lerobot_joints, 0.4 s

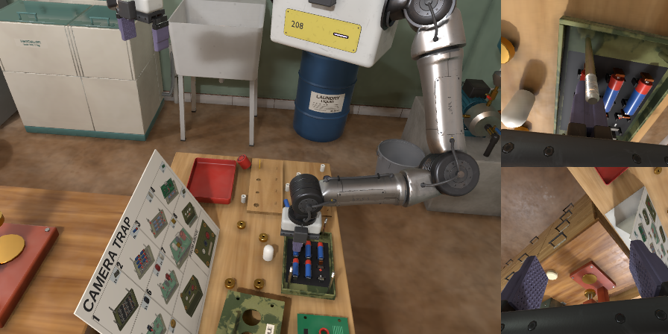R joints 69 59 -48 124 94 -115 62, 409 -300 472, 0 0 -100, 0 100 0, 94. L joints 25 31 -62 98 37 -85 82, 393 151 37, 0 0 -100, -44 90 0, 0. Torso joints 504. Base. Camera 1013 372 803, -67 -40 -63, -55 84 4
{"right_j1.pos": 68.6, "right_j2.pos": 59.3, "right_j3.pos": -48.2, "right_j4.pos": 124.4, "right_j5.pos": 94.1, "right_j6.pos": -115.2, "right_j7.pos": 62.0, "right_grip.pos": 100, "left_j1.pos": 25.3, "left_j2.pos": 31.3, "left_j3.pos": -61.8, "left_j4.pos": 98.4, "left_j5.pos": 37.1, "left_j6.pos": -84.6, "left_j7.pos": 81.9, "left_grip.pos": 0, "t1.pos": 504.0, "forward.pos": 0.0, "left.pos": 0.0, "turn_left.pos": 0.0}

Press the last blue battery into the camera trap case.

{"right_j1.pos": 68.6, "right_j2.pos": 59.3, "right_j3.pos": -48.2, "right_j4.pos": 124.4, "right_j5.pos": 94.1, "right_j6.pos": -115.2, "right_j7.pos": 62.0, "right_grip.pos": 100, "left_j1.pos": 25.6, "left_j2.pos": 31.7, "left_j3.pos": -61.5, "left_j4.pos": 99.8, "left_j5.pos": 37.4, "left_j6.pos": -85.6, "left_j7.pos": 82.3, "left_grip.pos": 0, "t1.pos": 504.4, "forward.pos": -0.2, "left.pos": -0.2, "turn_left.pos": 0.0}
